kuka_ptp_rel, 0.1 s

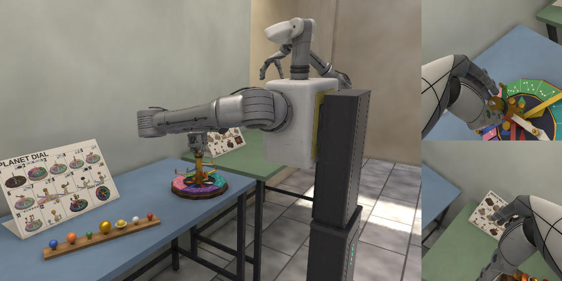R joints -9 90 58 122 98 -99 31, 409 -527 521, 0 0 -100, 100 0 0, 104, tips 9 -10 133, 25 112 135, 7 113 135, -11 113 131. L joints 75 30 -84 123 37 -93 107, 551 -51 188, 2 -1 -100, -100 4 -2, 27, tips 15 -29 135, 25 -72 135, 7 -72 135, -11 -43 71. Torso joints 790. Base. Camera -329 1010 611, 58 -77 -26, -80 -60 -1

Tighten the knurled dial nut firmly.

R: PTP_REL {A1 -0.06, A2 -0.14, A3 -0.05, A4 0.20, A5 -0.10, A6 0.07, A7 0.06}
L: PTP_REL {A1 0.23, A2 2.48, A3 -1.28, A4 0.97, A5 -1.66, A6 6.65, A7 -5.62}
L: GRIP(21.0)
L: SET_thumb({thumb_x -0.9, thumb_y 4.4, thumb_z -0.8})
L: SET_index({index_x 0.0, index_y 1.4, index_z 0.0})
L: SET_middle({middle_x 0.0, middle_y 2.2, middle_z 0.0})
SET_torso({t1 1.4})
